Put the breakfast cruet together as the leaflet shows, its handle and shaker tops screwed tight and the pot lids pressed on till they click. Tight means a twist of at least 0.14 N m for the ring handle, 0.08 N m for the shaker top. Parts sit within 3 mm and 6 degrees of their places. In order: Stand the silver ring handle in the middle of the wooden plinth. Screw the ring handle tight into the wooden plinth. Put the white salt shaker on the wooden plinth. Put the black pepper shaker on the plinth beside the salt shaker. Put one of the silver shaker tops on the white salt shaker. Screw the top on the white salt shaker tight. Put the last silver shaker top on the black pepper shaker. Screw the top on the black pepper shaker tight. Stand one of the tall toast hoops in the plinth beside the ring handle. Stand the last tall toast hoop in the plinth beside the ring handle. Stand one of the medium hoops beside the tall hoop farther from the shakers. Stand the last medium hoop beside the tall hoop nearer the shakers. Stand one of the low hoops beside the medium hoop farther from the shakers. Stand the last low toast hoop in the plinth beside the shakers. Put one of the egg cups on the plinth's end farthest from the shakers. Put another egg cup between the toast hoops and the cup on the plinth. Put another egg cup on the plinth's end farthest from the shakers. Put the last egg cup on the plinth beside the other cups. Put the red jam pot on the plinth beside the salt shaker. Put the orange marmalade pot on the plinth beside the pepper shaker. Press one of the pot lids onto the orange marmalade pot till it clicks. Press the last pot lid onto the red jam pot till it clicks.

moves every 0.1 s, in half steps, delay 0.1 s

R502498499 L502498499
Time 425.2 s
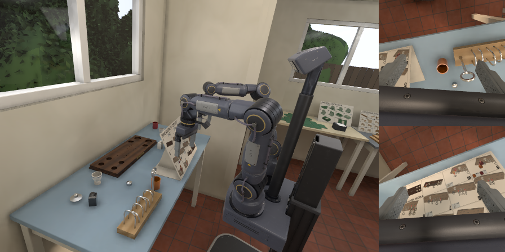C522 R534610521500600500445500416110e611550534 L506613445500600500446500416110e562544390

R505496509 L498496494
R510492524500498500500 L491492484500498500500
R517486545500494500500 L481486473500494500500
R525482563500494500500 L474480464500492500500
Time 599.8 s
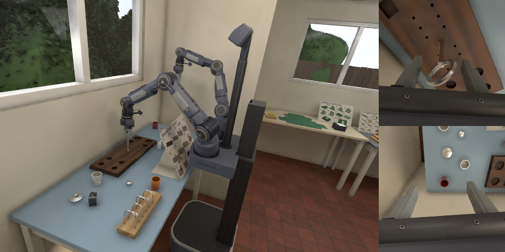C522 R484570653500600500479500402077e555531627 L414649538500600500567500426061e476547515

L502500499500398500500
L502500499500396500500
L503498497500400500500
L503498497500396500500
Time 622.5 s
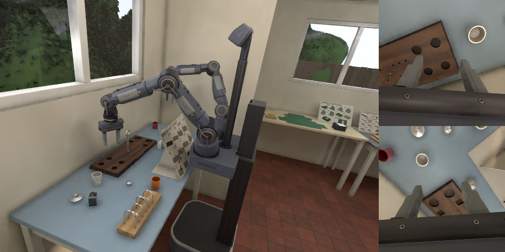C522 R471605614500600500566500425061e548533627 L410632478500600500433500426058e481540473

R490546428498480501507e458518498 L500510426500464500500
R488544429499478503500 L501508428500464500500
R491544432501478502500 L500508431500464500500
R492542430500478500500 L500512431500464500500
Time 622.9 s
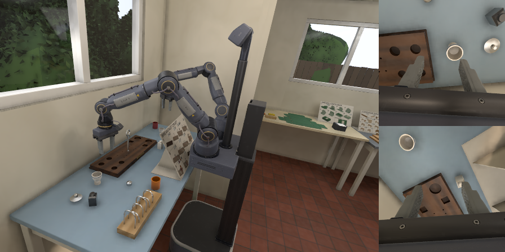C522 R468616598500600500577500437058e539536625 L409635462500600500455500411055e480542469

R492544430500478500500 L499512429498464501500
R491548432498478501497 L498512427498464501500
R492558438498480501500 L499514429500462500500
R492562449500484500500 L500516437501464502500
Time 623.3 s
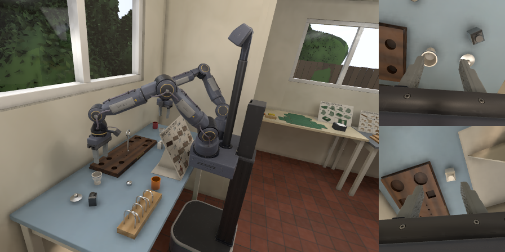C522 R466626582500600500587500451058e529540621 L409638446501600500482500402055e477546465

R498572460500490500500 L500518444499464503500
R502578469e457536490 L501520450498464501500
R506578478 L502540452500470500500
R508576484 L503560451500478500500
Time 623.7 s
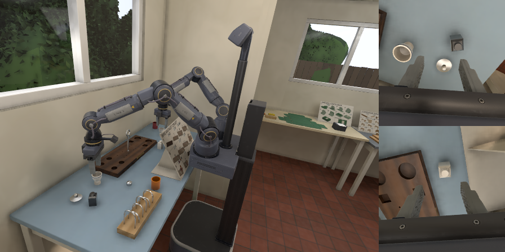C522 R465642573501600500591499458058e518547617 L408642433500600500510500400055e474551461

R508570488 L504570462500482500500
R506556493 L501564482500486500500
R506544500 L501550493498490501500
R504530500 L503532497499492503500
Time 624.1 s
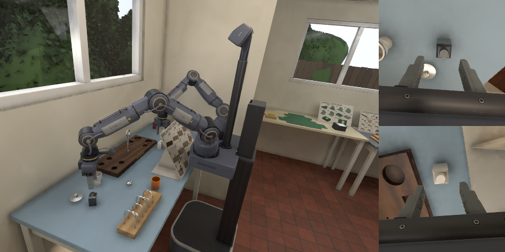C522 R466657570501600500591499458055e511554615 L408657425501600500524500403055e470561457

R503514501 L502514499
hold
hold
L503498501
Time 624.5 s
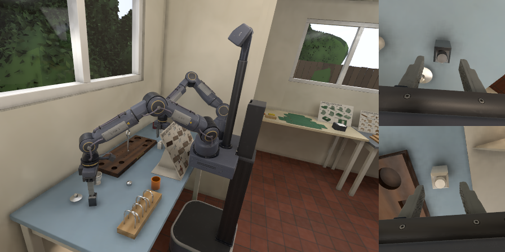C522 R466661570501600500591500458055e510556614 L408661424500600500528500404055e469563456

hold
R503498501500498500500
L503496503
hold
hold
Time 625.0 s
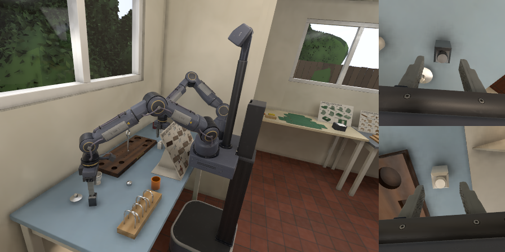C522 R466661570501600500591499459055e510556614 L408661425500600500528500404055e469563456

hold
R500512500501502502503 L498510501500500500503
R496526500501502502497 L496524500500500500497
R496536500 L496536500
R498542501498500501492 L497540499500500500492
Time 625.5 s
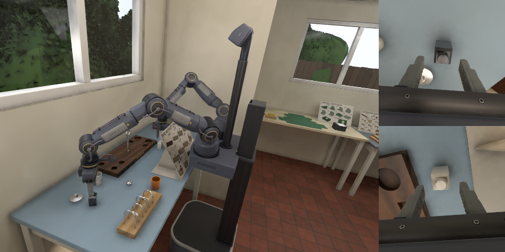C522 R465664570500600500591500458058e508557614 L407664424500600500528500404058e468566456

R500544500498500501500 L502546499
R501542502 L500544500
R503534501e485526500 L500534500
R503522501 L503522501
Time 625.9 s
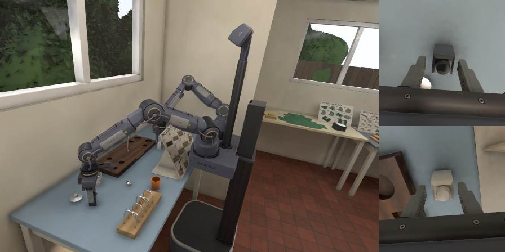C522 R464674570500600500591500458050e504563612 L406674424500600500528500404050e465573455

R503510501 L504508500
hold
hold
R503498501500500500460 L503498501500500500460
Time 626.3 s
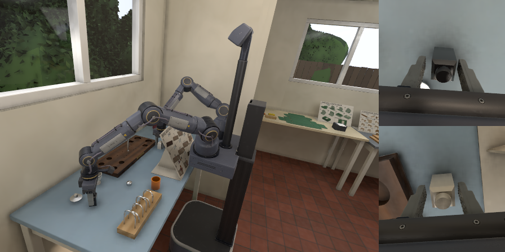C522 R464677570500600500591500458050e503565613 L406677424500600500528500404050e464575455

R503498501500500500460 L503498501500500500460
R503498501500500500460 L503498501500500500460
R503498501500500500460 L502496499500500500460
R503498501500500500467 L503496501500500500468
hold
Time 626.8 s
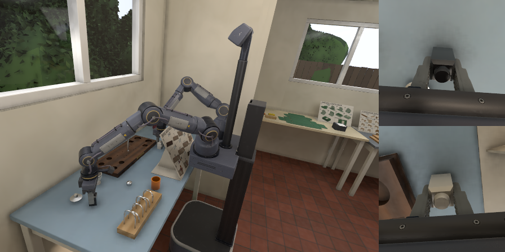C522 R465677570500600500591500458031e503565613 L406677424500600500528500404032e464575454

hold
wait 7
R502498504
hold
hold
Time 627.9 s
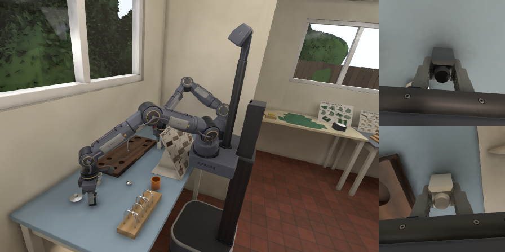C522 R464677570500600500591500458031e503565613 L406677424500600500528500404031e464575455

hold
R503490501 L502478499
R503478501 L502456499498502501500
R504466500 L502436504
R502460499 L501424513
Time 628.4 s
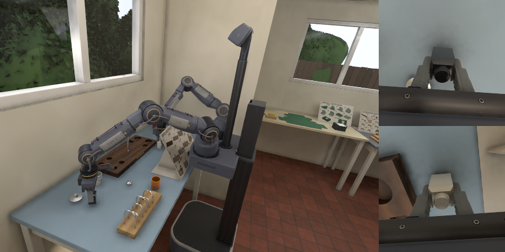C522 R464675570500600500591500458031e504564613 L406673424500600500527500404031e465572455

R493458499 L500420530501506502500
R483460496 L500422548501512502500
R473470492500496500500 L503428559500516500500
R460480488501492502500 L508436566499516498500
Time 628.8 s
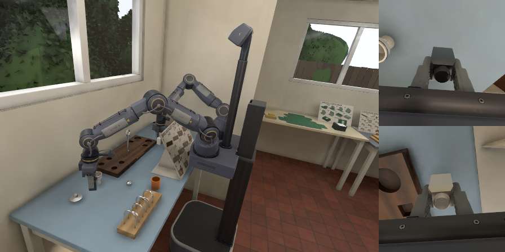C522 R463667569500600500591500458031e506560613 L406657430499600500523500403031e469560459

R454490489501492502500 L506444573500516500500
R452496489500492500500 L505452576502516499500
R454500489500492500500 L505460580502516499500
R457500490501494502500 L504464583500516500500
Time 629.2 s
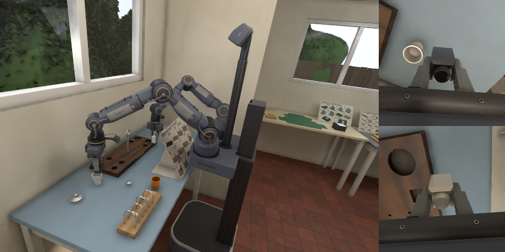C522 R452664567500600500593500463031e503564610 L407645445499600500510500401031e474549466

R457502490499494503500 L505462585500518500500
R456504488498492501500 L506460586500518500500
R468512490 L504466576500514500500
R477518492501498502500 L503472566500512500500
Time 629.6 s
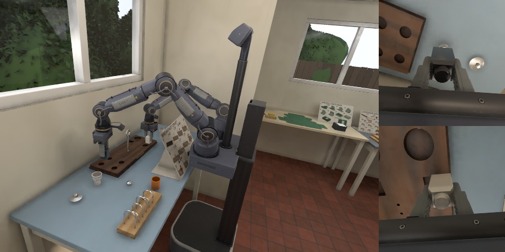C522 R442665564500600500595499468031e498570606 L407637464499600500497500400031e478543472

R487516495 L504480552500510500500
R493510499 L504488535500506500500
R498506501 L503492518
hold
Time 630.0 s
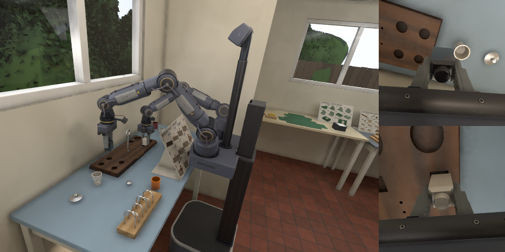C522 R438669563500600500595500469031e496574603 L407633475499600500490500401031e479540476

hold
hold
R503498503
R502500506
R502502506
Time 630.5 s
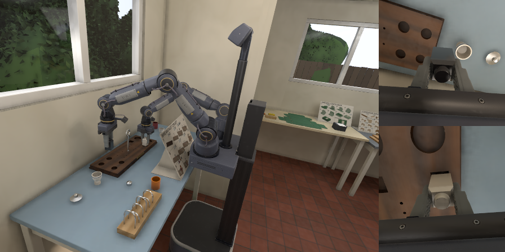C522 R438669563500600500595500469031e496575603 L407633475499600500490500401031e479540476

R502504504
R503504501
R503504501
R503504501
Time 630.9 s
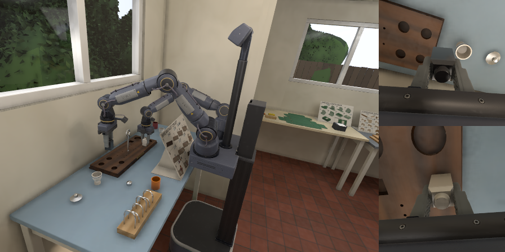C522 R438670564500600500595500469031e496575603 L407633475499600500490500401031e479540476

R502504504
R502504504
R503498501
R503496503
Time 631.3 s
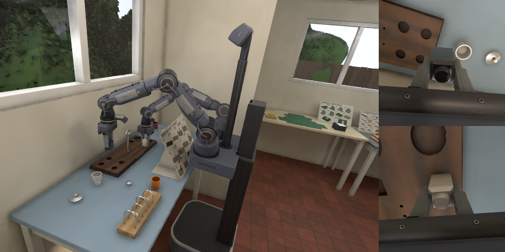C522 R438671563500600500595500469031e496576603 L407633475499600500490500401031e479540476

hold
hold
R503498501
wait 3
R502496499
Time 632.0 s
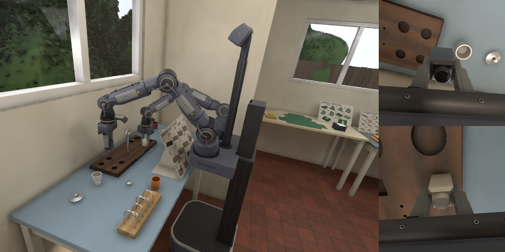C522 R438671564500600500595500469031e496575603 L407633475499600500490500401031e479540476

hold
R502498499
R503502501
R503502501
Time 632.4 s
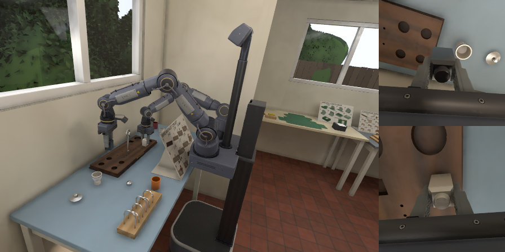C522 R438671563500600500595500469031e496575603 L407633475499600500490500401031e479540476

R503504501
R503506501
R503506501
R503506501
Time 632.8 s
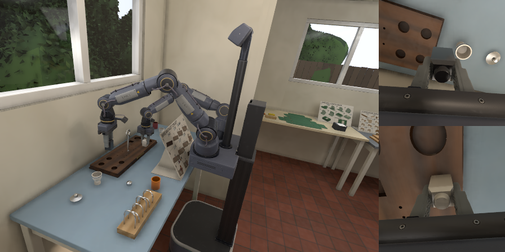C522 R438672563500600500595500469031e495576603 L407633475499600500490500401031e479540476

R503506501
R503504501
R503502501
R503502503
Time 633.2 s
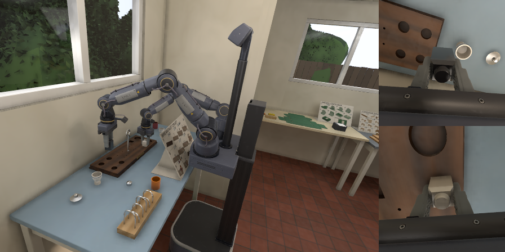C522 R438674563500600500595500469031e495577603 L407633475499600500490500401031e479540476

R503502503
R503502501
R503502501
R503504503
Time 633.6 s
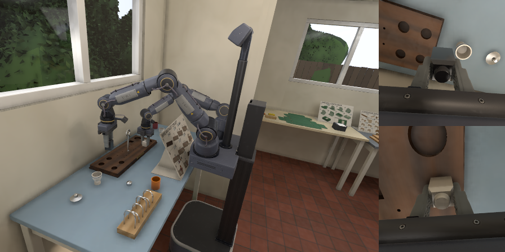C522 R438674563500600500595500469031e495578603 L407633475499600500490500401031e479540476

R503506503
R503498501
hold
hold
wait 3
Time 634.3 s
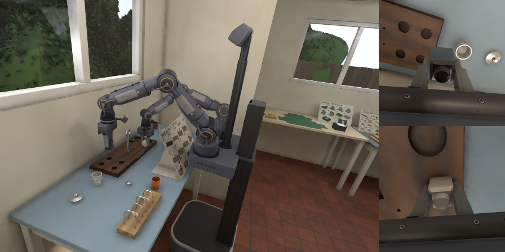C522 R438674563500600500595500469031e495578602 L407633475499600500490500401031e479540476

R503498503500500500515
hold
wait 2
R503494501
R500480500
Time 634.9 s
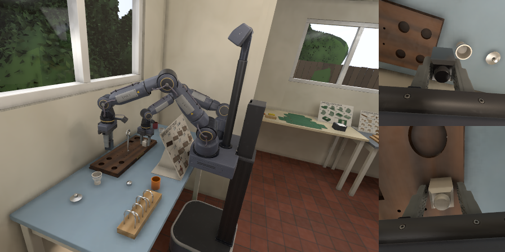C522 R438674564500600500595500469046e495577603 L407633475499600500490500401031e479540476

R500464500
R500446500
R502440499
R502462499
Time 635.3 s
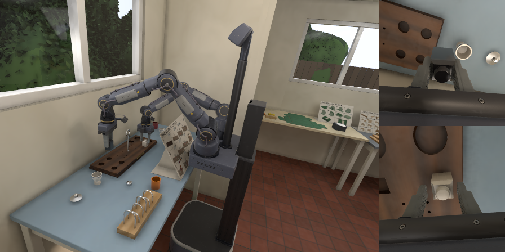C522 R438667564500600500595500469046e496573603 L407633475499600500490500401031e479540476

R503488501
hold
hold
hold
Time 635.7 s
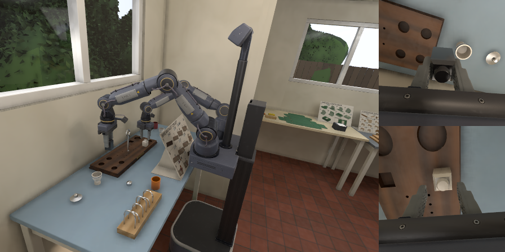C522 R437662564500600500595500469046e497571603 L407633475499600500490500401031e479540476

hold
hold
R503500501
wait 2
R503496501 L504496505
R507484506 L504492520500502500500
